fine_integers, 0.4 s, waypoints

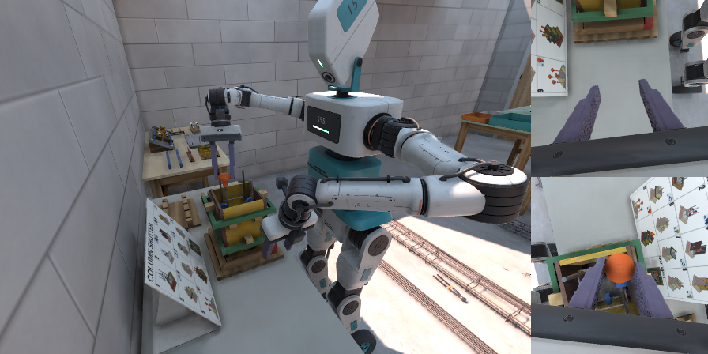R 501 -27 1086, 11 33 -94, 95 -31 0, 42. L 427 241 960, 5 -42 -91, -99 -12 0, 60. Base. Camera 632 719 1439, -32 -84 -44, -93 37 -3
50092,-2726,108558,-23551,-16993,-4155,4241,42734,24128,95970,21016,-18685,4665,5965,0,0,0

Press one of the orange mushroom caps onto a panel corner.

50014,-2812,108352,-23519,-17069,-4167,3256,42775,24123,95960,21015,-18686,4662,5965,-3,0,-8
